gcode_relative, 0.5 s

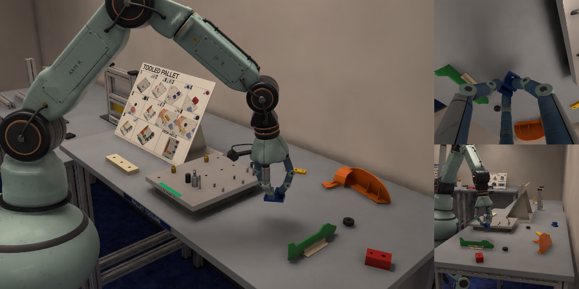R 220 -513 94, 7 -14 -99, 100 7 6, 22, tips 0 -19 146, 17 10 146, -17 9 147. Base. Camera -710 -791 612, 84 39 -38, 43 -90 1

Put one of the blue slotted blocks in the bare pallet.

G91 G1 X17.4 Y123.5 Z15.7 A4.9 B2.7 C-22.8 S7.5
M100 (index) -1.0 -1.0 0.7
M100 (middle) 0.3 0.9 -0.2
